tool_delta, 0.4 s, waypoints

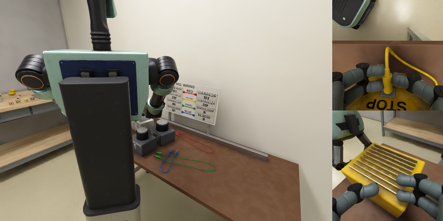R -340 597 1170, -82 57 6, 5 -3 100, 22, tips 0 -20 129, 12 19 131, -12 19 129. L -446 676 1090, 18 98 1, -74 13 66, 5, tips 0 12 128, 12 -10 130, -12 -11 130. Base. Camera 717, 1 38 93, 100 -2 0

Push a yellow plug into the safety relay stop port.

R486497508502500502511i500500500m500521510 L487502500500499500495t500485491i500512492m500514492 B500500500
